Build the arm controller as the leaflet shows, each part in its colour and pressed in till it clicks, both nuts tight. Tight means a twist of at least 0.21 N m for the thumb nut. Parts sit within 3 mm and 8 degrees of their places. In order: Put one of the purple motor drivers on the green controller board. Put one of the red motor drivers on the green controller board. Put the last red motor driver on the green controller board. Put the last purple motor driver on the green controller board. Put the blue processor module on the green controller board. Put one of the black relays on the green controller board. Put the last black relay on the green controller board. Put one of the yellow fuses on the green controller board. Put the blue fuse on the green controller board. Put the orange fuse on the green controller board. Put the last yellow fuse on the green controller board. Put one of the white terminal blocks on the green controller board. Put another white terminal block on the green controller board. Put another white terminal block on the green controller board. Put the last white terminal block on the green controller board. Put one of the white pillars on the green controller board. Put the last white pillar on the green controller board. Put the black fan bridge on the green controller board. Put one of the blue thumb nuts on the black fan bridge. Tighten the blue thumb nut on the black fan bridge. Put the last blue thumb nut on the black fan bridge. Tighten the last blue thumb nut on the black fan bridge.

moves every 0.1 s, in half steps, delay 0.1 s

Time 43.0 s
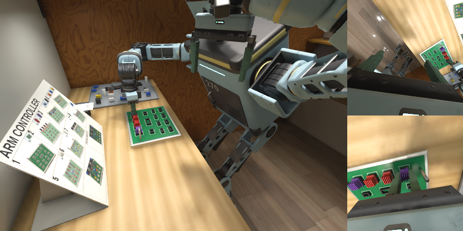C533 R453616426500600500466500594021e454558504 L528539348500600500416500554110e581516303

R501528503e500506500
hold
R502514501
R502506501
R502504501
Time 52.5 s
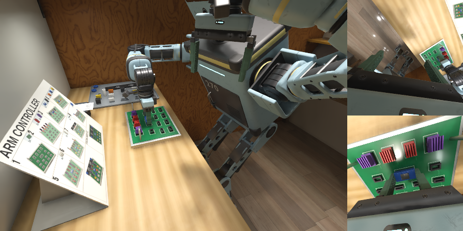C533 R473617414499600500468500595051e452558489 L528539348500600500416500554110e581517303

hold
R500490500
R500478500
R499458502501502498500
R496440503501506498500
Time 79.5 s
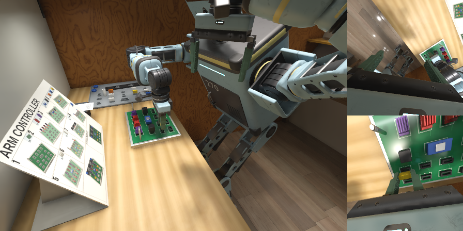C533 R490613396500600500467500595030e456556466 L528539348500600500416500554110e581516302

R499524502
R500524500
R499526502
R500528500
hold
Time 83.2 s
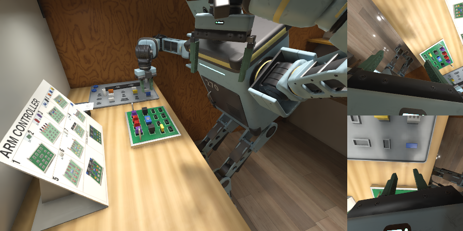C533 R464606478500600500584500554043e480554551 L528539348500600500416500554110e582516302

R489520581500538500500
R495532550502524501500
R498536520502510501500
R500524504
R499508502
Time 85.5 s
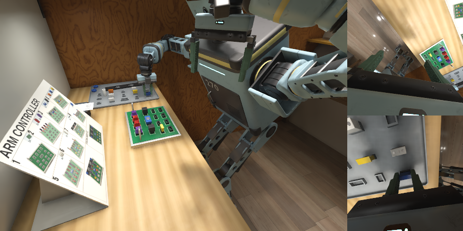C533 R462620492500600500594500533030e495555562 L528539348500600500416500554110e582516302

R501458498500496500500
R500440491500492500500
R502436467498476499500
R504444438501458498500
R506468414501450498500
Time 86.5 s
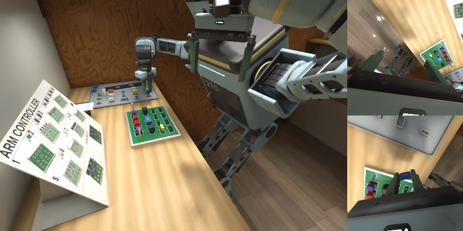C533 R468604461500600501558500582030e470553540 L528539348500600500416501554110e581517303

R532500401498448499500e444494398
R534500402498448499500e453494391
R535502403500450500500e460496391
R537502404500450500500e469498387
R535498403498450499500e480498388
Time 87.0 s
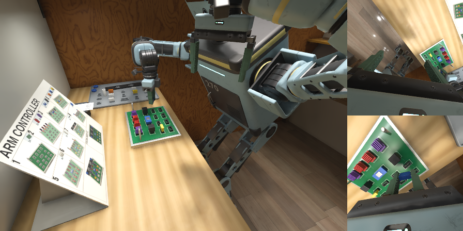C533 R477604434500600501512499599030e456552511 L528539348501600500416501554110e581517303

R536502406498450499500e487502395
R531514414500452500500e495506401
R526526428500458500500
R517536457497472501500
R506538485497488501500
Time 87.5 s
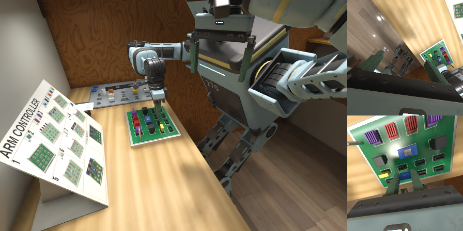C533 R486608412500600501470499595030e453553483 L528539348501600500416501554110e581516302

R501524498
R500506500500500500500
R500500500
hold
hold
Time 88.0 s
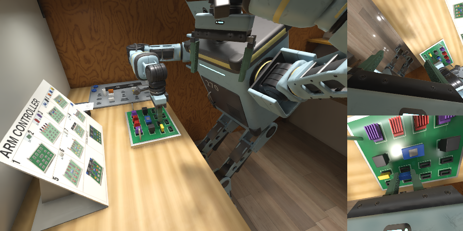C533 R486612411500600500467500594030e453556481 L528539348500600500416500554110e581516302

hold
R498506499
R496512500
R496518500
R498522499
R500524500
R500526500
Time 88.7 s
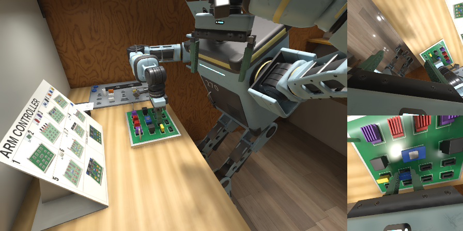C533 R485615411500600500467500594030e453558481 L528539348500600500416500554110e581516302

R500526500
hold
R499512502
R499504502
R499502502
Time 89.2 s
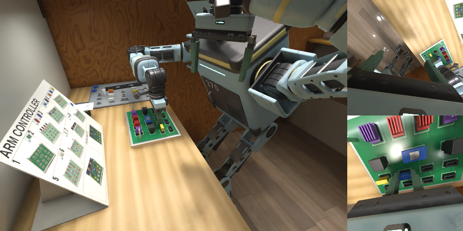C533 R485616410500600500467500594030e453559481 L528539348500600500416500554110e581516302

hold
hold
R500502500500500500510
hold
hold
hold
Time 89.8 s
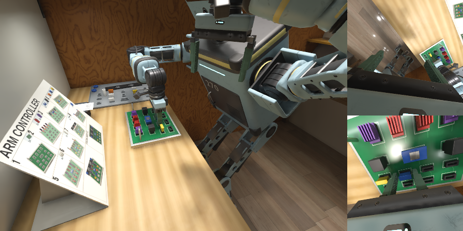C533 R485617411500600500467500594040e453559481 L528539348500600500416500554110e581516302

R500492500
R500478500
R500460500500502500500
R499440502500504500500
R486434517500514500500
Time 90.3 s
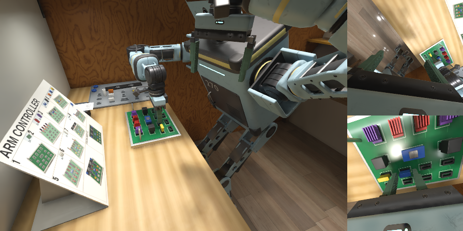C533 R485612411500600500467500595040e453557481 L528539348500600500416500554110e581516302

R463440541500526500500e499464552
R443458562500534500500e500472582
R432480574500536500500e506486592
R429496579501536498500
R428502581501536498500
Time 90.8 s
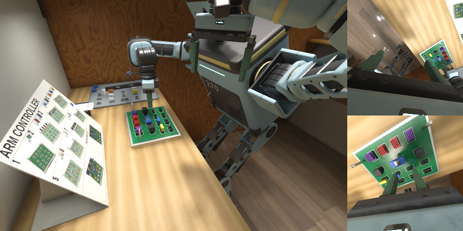C533 R474599423500600499491501600040e453549498 L528539348500600500416500554110e581517303

R428502581502536501500
R428500581502536501500
R428500581500538500503
R428502581500538500500e530502569
R426500580502536501500e529498559
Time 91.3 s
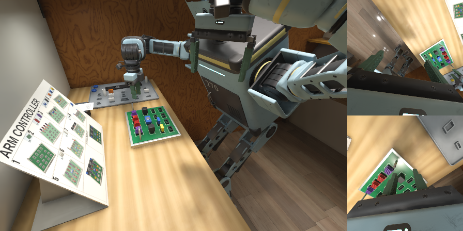C533 R454599445500600499526500597043e459551522 L528539348500600500416500554110e581517303

R426500580502536501500e527500549
R428500581501536503500e528504545
R429500582501536503500e526502540
R428500581500536500500e523500533
R428502581500536500500
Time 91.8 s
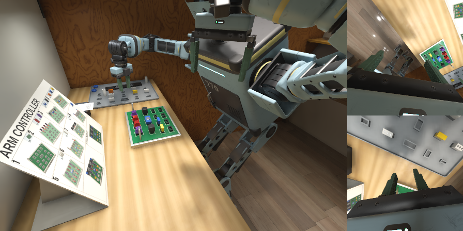C533 R433599467500600500558500582043e467552536 L528539348500600500416500554110e581517303

R429500579502536501500
R428500581502538501500
R428500581502538501500
R429500579501536503500
R433512572501534503500
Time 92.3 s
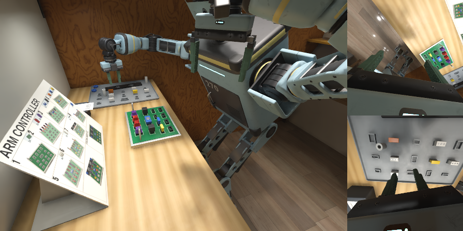C533 R413599489500600500583500556043e470552540 L528539348500600500416500554110e581517303

R442534564502534501500
R460548544502526501500e495504493
R479550521502514501500
R493536505499506502500
R500518500
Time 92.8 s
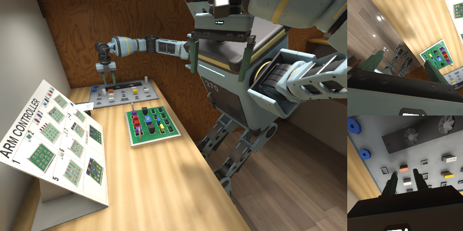C533 R400608503500600500594500533043e469554539 L528539348500600500416501554110e581517303

hold
hold
hold
hold
R495522497
R493544496
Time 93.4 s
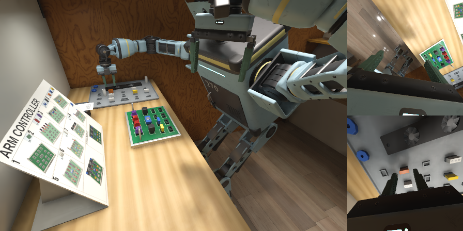C533 R400610503499600500595501532043e469555539 L528539348500600500416500554110e581517303

R495548497
R498540499
R500524500
hold
hold
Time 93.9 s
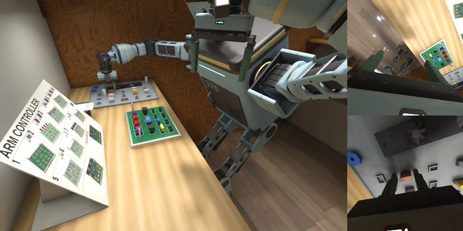C533 R399620502499600500595501533043e468558537 L528539348500600500416500554110e581517303

R500500500503500499478
hold
R501500498500500500500
hold
hold
hold
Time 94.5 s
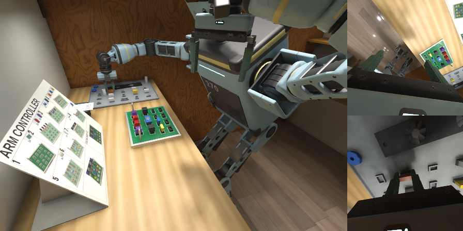C533 R399620502500600500595500533030e468558537 L528539348500600500416500554110e581517303

R500490500
R500478500500498500500
R501454498500496500500
R506438494500492500500
R525434475500480500500
R548444454498468499500
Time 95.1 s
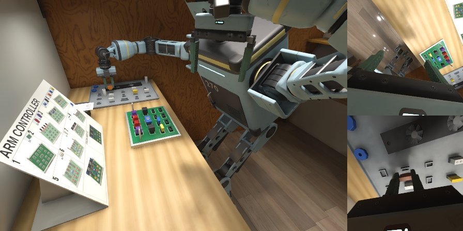C533 R399611502499600500593500536030e468555538 L528539348500600500416501554110e581517303

R564468437498462499500
R572488428501458498500
R576498425501458498500
R577498424498460499500e500494500
R577500424498460499500e495492493
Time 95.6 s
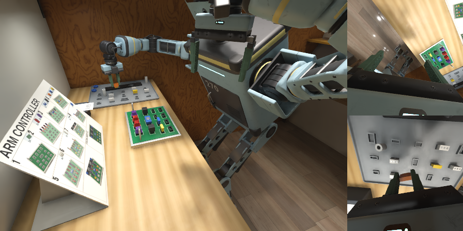C533 R417603485499600501575500566030e471554541 L528539348500600500416501554110e581517303

R577500424499460497500
R577500424499460497500
R577498424498460499500
R577496424500460500500
R576498425500460500500e473490458
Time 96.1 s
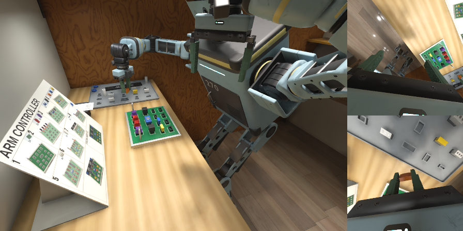C533 R438603465499600500545501589030e468553537 L528539348501600500416501554110e581516302

R577498424498460499500
R577498424499460497500
R577498424501458498500
R577498424500458500500
R576498425498460499500e472496418
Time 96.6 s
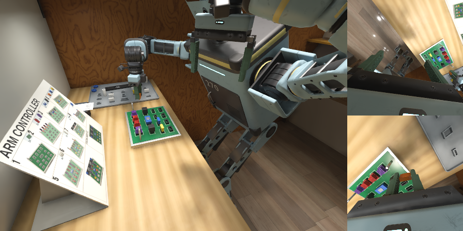C533 R459602445499600500507500600030e459552522 L528539348500600500416501554110e581516302

R575500427498462499500e476492416
R566516434500462500500
R556534444500466500500
R535546467498476499500
R513544489
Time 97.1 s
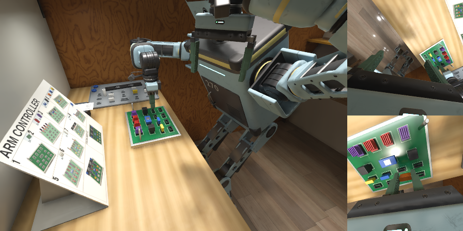C533 R478606426499600500472500596030e453553499 L528539348500600500416500554110e581516303

R503526499498496499500
hold
hold
hold
hold
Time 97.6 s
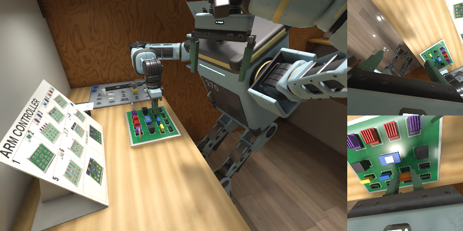C533 R480611425500600499466501594030e453556498 L528539348500600500416500554110e581516303

R496508498502504501500
R496518498502506501500
R498522499502504501500
R498522499
R500522500
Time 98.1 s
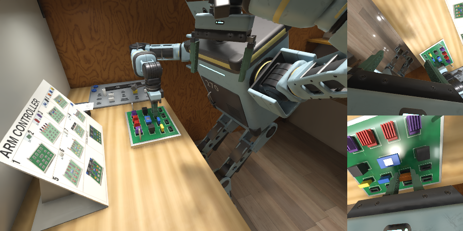C533 R480614424499600500469500595030e453558497 L528539348500600500416500554110e581516302

R499526502
R499526502
hold
R500512500
R500504500
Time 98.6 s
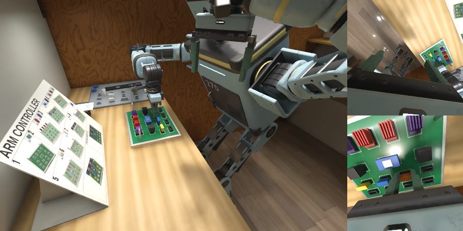C533 R480617424499600500469500595030e453559497 L529539348500600500416500554110e581516302

R500502500
hold
hold
R500502500500500500510
hold
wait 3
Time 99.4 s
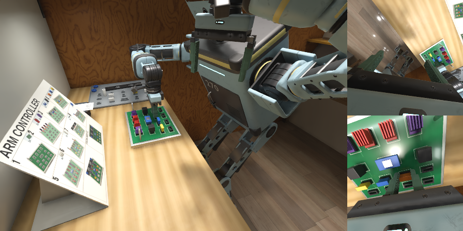C533 R480617424499600500469500595030e453559497 L528539348500600500416500554110e581516302

hold
hold
hold
R500492500
R500480500e499482497
R499460502500502500500
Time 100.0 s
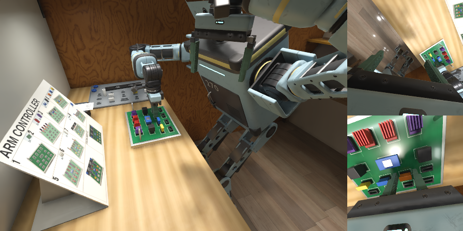C533 R480616424499600500469500595040e453559497 L528539348500600500416500554110e581516303

R497440505500506500500
R485442528500520500500
R467464564500540500500
R454486591500552500500
R450500598498556499500e536500613
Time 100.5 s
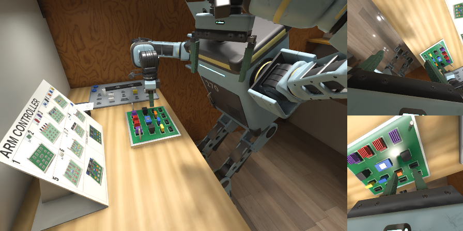C533 R475604434499600500490500600040e454552506 L528539348500600500416500554110e581517303

R450504598500556500503e544500616
R449504600500556500500e552500604
R448506599500556500500
R448506599500556500500
R450504598500554500500
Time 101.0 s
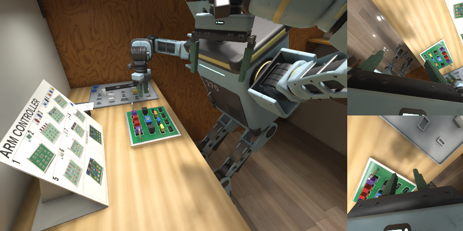C533 R460605461499600499543501590043e467553536 L528539348500600500416500554110e581517302

R450504598501554498500
R449504600502556501503
R449504600502556501500
R452508595500554500500
R453514588500552500500
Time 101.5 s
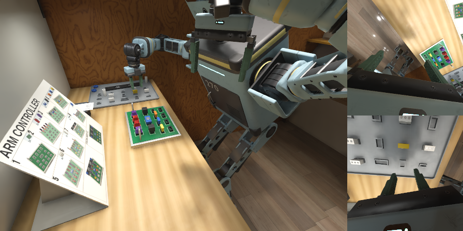C533 R446606488500600500583500556046e484554554 L528539348500600500416500554110e581517302

R464526569502542501500
R482538536502522501500
R494534511502508501500
R499516502
R500504500
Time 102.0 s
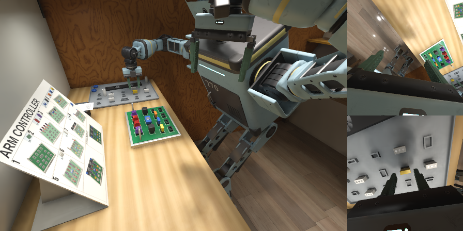C533 R440613500500600500594500533046e490555559 L528539348500600500416500554110e581516303

hold
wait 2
R501514498
R501530498498500499500
R501532498
R500526500
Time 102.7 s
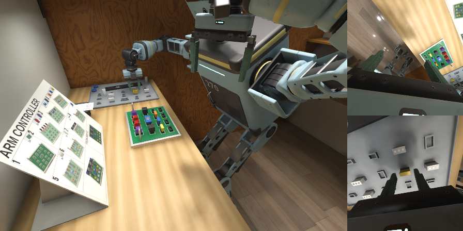C533 R440617500500600500594500533046e490556559 L528539348500600500416500554110e581516303

R500516500
hold
hold
R500500500500500500475
hold
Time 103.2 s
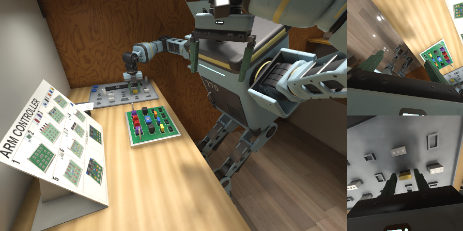C533 R440620500500600499594500533046e490556559 L528539348500600500416500554110e581516303

hold
hold
hold
hold
R500490500
R501476498
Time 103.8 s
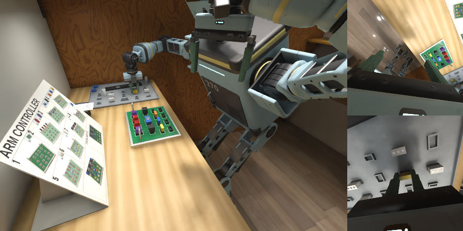C533 R440620500500600499594500533030e490556559 L528539348500600500416500554110e581516303

R501458498500498500500
R503442495500492500500
R515436474500472500500
R528442449500452500500
R540466428500444500500
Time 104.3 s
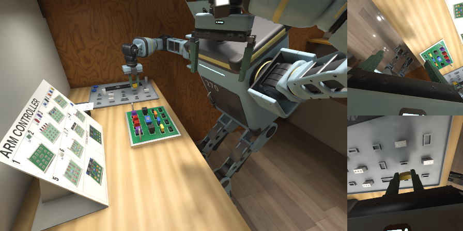C533 R442607496499600499588501547030e490555558 L528539348500600500416501554110e581516303

R546490418501442498500e459492471 Le500500500
R550500413501440498500
R547498414498442499500
R550502413498442499500
R550500413500442500500
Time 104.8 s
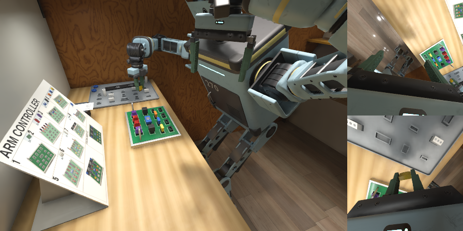C533 R455604473500600500550500587030e478553549 L528539348500600500416501554110e581516303

R547500414500444500500
R548500412499442497500e444492423
R550500413499442497500e447490414
R549502415500442500500e451496411
R544514424500446500500e460504416
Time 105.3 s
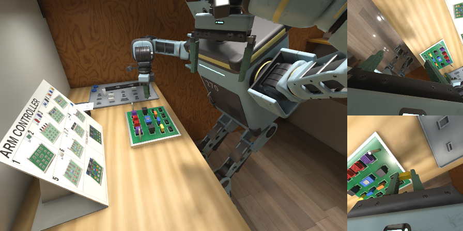C533 R469604450500600501496499600030e463552529 L528539348500600500416501554110e581516303

R535526437498454499500
R521536461498470499500
R508538486500488500500
R501524498
hold
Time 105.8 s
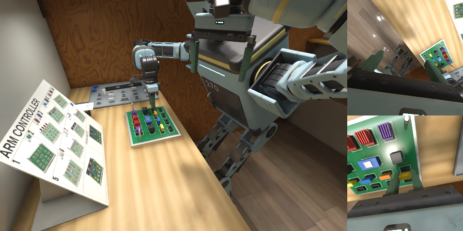C533 R476612439500600501468499595030e456556513 L528539348500600500416501554110e581517303

hold
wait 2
R502506501500498500500
R502514501498496499500
R502520501
R499522502
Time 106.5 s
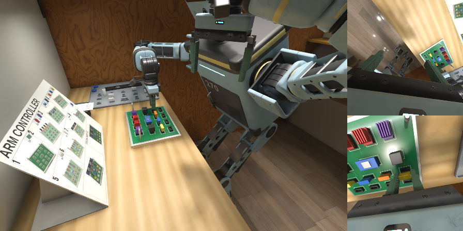C533 R476613439500600500466500594030e456557514 L528539348500600500416500554110e581517303

R498522499
R500526500
R500526500
hold
R499512502
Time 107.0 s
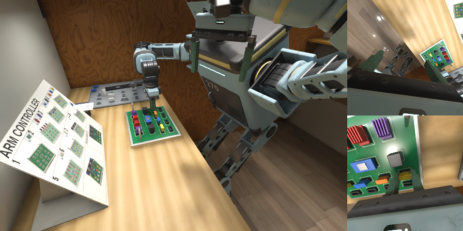C533 R476617439500600499466501594030e456559514 L529539348500600500416500554110e581517303

R499504502
R499502502
hold
hold
R500502500502500501510
hold
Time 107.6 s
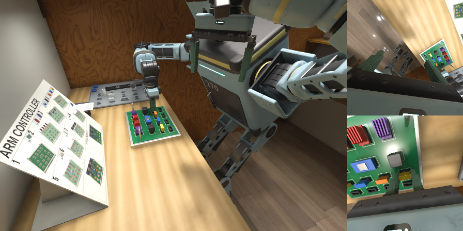C533 R476617439501600499466501594030e456559514 L528539348500600500416500554110e581517303

hold
hold
R500492500
R500478500
R500462500500502500500
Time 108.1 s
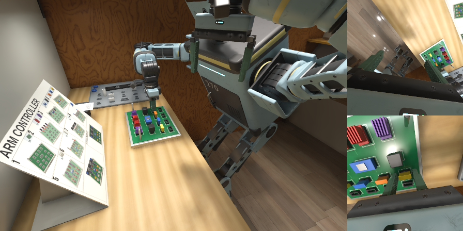C533 R476616439500600500466500594040e456559514 L528539348500600500416500554110e581517303

R497446501500504500500e500466504
R478446511500518500500
R448462528500540500500
R424484542500554500500
R415498547500558500500
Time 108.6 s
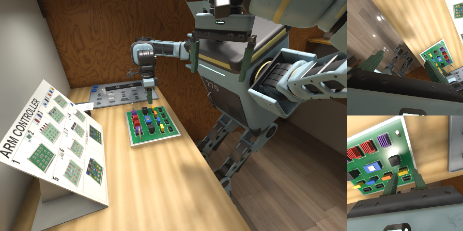C533 R470604442500600500481500598040e458553518 L528539348500600500416500554110e581516302

R412504547500558500503
R412506547499558502500
R412506547501558503500e516500529
R412504547502558501500e512496523
R412504547502558501500e509498516
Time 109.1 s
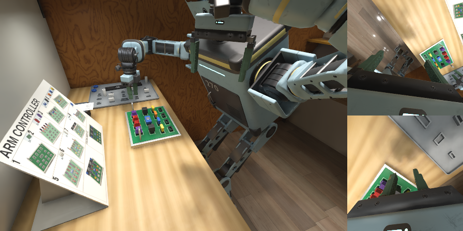C533 R446605454500600500536500593043e463554530 L528539348500600500416500554110e581517303

R411506549501558503500e506500510
R412506547501558503500
R412504547501558503500
R418510546502556501500
R425520541500552500500
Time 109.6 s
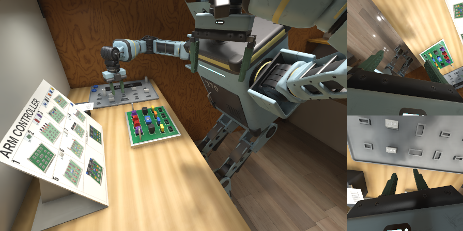C533 R422606467500600500580500560043e464554532 L528539348500600500416500554110e581517303

R445528529499540502500
R472536514501522503500
R492532502
hold
R500502500
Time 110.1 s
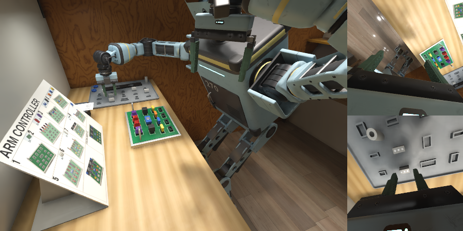C533 R409613473500600500594500533043e463557530 L528539348500600500416500554110e581517303

R502500501500500500500
hold
hold
hold
R498516499
R496532500500502500500
